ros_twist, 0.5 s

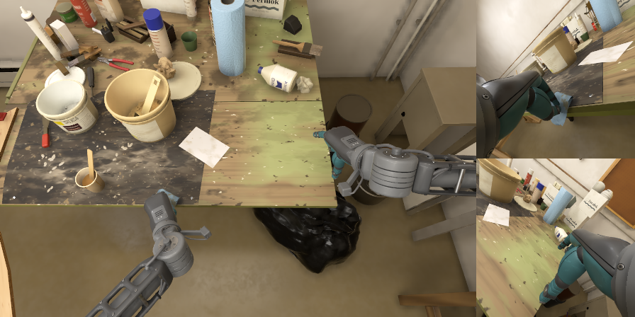R 546 -44 938, 21 5 -98, 95 21 21, 72, tips 15 -13 123, 15 106 124, 6 43 74, -10 40 66. L 511 401 813, 35 15 -92, -86 -34 -39, 0, tips 15 -42 122, 16 -55 124, 6 -44 67, -10 -41 59. Base. Camera 233 201 1587, 46 -3 -89, -13 -99 -4

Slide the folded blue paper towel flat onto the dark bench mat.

right_twist: {linear: {x: 0.000, y: 0.000, z: 0.000}, angular: {x: 0.00, y: 0.00, z: 0.00}}
right_gripper: {position: 0.072}
right_thumb: {thumb_x: 0.000, thumb_y: 0.000, thumb_z: 0.000}
right_index: {index_x: 0.000, index_y: 0.000, index_z: 0.000}
right_middle: {middle_x: 0.000, middle_y: 0.000, middle_z: 0.000}
right_ring: {ring_x: 0.000, ring_y: 0.000, ring_z: 0.000}
left_twist: {linear: {x: -0.002, y: -0.003, z: -0.007}, angular: {x: 0.18, y: -0.44, z: -0.01}}
left_gripper: {position: 0.000}
left_thumb: {thumb_x: 0.000, thumb_y: 0.003, thumb_z: -0.002}
left_index: {index_x: -0.001, index_y: -0.005, index_z: 0.001}
left_middle: {middle_x: 0.000, middle_y: 0.002, middle_z: 0.007}
left_ring: {ring_x: 0.000, ring_y: 0.002, ring_z: 0.010}
cmd_vel: {linear: {x: 0.000, y: 0.000}, angular: {z: 0.000}}
